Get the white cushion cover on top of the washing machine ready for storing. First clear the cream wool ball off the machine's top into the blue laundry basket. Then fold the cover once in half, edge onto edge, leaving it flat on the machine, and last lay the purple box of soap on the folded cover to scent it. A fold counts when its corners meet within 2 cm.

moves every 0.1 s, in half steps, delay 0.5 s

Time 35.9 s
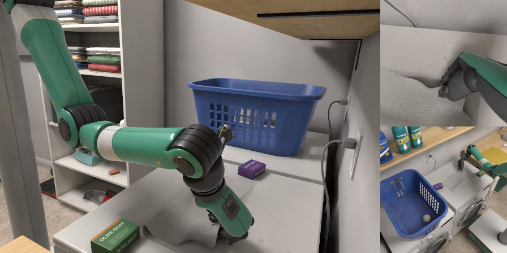C517 R520599380482571568573556460000t521547654i530567656m505563656

R497500492
R496500494
hold
hold
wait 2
R501498498t502513496i499494498m501499498
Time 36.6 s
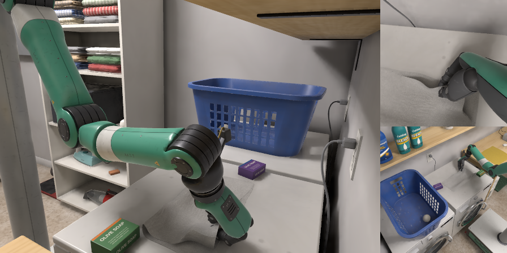C517 R519599379482572568573556460000t521547654i530567656m505563656

Rt500488501i500517502m500522502
R501496498t501466501i500537501m501547502
R501494498t501457500i500542500m501546499
R501494496t500465498i499528498m501538497
R501498496499500502500t500481497i500515497m500532497
R504486491m499529498
R504472484i500504499m499526498
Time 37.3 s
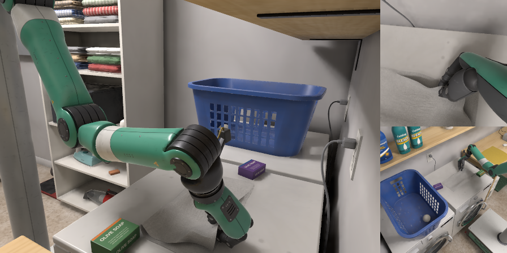C517 R519599378482571568573556461020t521538655i530581657m505578656

R505458476t500499500m498518499
R507448475m499502500
R509450478m500490503
R507458481m500487503
R502474488m500490502
